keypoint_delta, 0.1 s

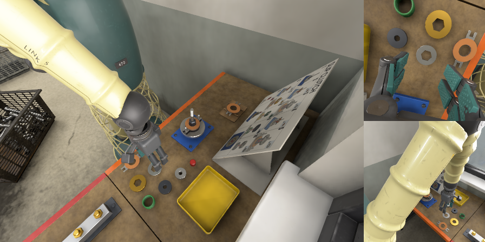R -133 503 248, 0 100 0, -74 1 68, 67. Base. Camera 588, -6 79 61, 100 7 0

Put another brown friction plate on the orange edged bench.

R522473524499501500499501500 B500500500
